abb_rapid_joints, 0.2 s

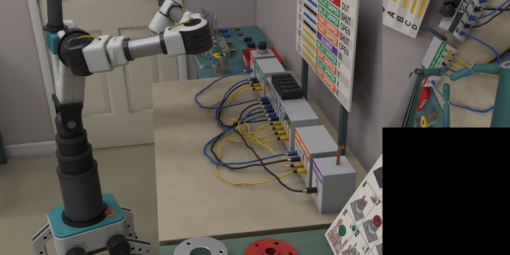R joints 108 36 -91 123 -133 102 99, 621 -125 162, 77 -26 -59, -56 19 -81, 8, tips 0 0 200, 13 7 146, -14 8 146. Torso joints 255. Base. Camera -253 -1905 877, 33 83 -45, 91 -40 -6
MoveAbsJ [107.8,36.0,-90.9,122.7,-133.0,102.4,99.4], vmax, fine, tool0;
g_MoveTo 8.1;
Set_thumb [0.0,-0.2,199.7];
Set_index [13.2,7.5,145.6];
Set_middle [-13.8,8.0,146.3];
Set_torso [255.1];
Set_base [0.0,0.0,0.0];

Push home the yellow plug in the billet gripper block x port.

MoveAbsJ [108.9,38.0,-89.2,124.9,-129.5,103.6,98.7], vmax, fine, tool0;
g_MoveTo 8.6;
Set_thumb [0.0,-0.5,199.4];
Set_index [13.3,7.5,145.5];
Set_middle [-13.8,8.1,146.2];
